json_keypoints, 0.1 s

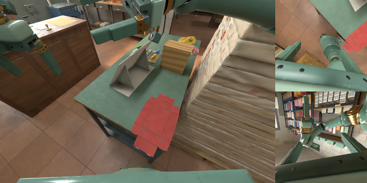R 360 75 537, -34 93 -15, -89 -37 -27, 110. L 377 289 399, 0 0 -100, 0 -100 0, 110. Base. Head -2 50. Camera 130 -2 589, 64 -2 -77, -3 -100 0
{"right": {"points": [400.9, -36.7, 554.7, 418.3, 98.7, 554.7, 302.7, 51.1, 519.1]}, "left": {"points": [376.9, 289.6, 519.3, 377.3, 224.4, 399.4, 377.1, 354.4, 399.3]}, "base": [0.0, 0.0, 0.000], "head": [-0.031, 0.875]}

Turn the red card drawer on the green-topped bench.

{"right": {"points": [421.7, -40.3, 557.1, 466.2, 88.5, 563.2, 338.6, 66.5, 574.6]}, "left": {"points": [376.9, 289.6, 519.7, 377.3, 224.5, 399.7, 377.2, 354.5, 399.6]}, "base": [0.0, -0.3, 0.000]}
